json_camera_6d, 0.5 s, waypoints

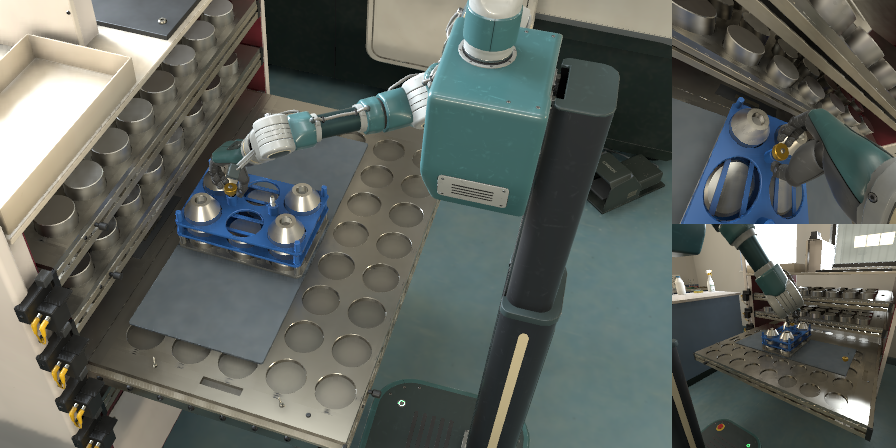R -222 -78 1777, -5 65 76, -82 -46 34, 31, tips 14 23 124, 23 69 125, 5 69 125, -10 42 57, -22 41 52. Base. Camera 1394, 1 -68 -73
{"arm": {"position": [-0.222, -0.078, 1.777], "rotation": [-0.570, 0.602, -0.559, -0.820, -0.461, 0.340], "gripper": 0.031, "thumb": [0.014, 0.023, 0.124], "index": [0.023, 0.069, 0.125], "middle": [0.005, 0.069, 0.125], "ring": [-0.010, 0.042, 0.057], "little": [-0.022, 0.041, 0.052]}, "base": [0.000, 0.000, 0.000]}

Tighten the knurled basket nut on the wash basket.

{"arm": {"position": [-0.222, -0.079, 1.777], "rotation": [0.307, 0.699, -0.646, -0.949, 0.177, -0.260], "gripper": 0.032, "thumb": [0.015, 0.023, 0.124], "index": [0.024, 0.070, 0.125], "middle": [0.006, 0.070, 0.125], "ring": [-0.010, 0.040, 0.066], "little": [-0.022, 0.040, 0.058]}, "base": [0.000, 0.000, 0.000]}
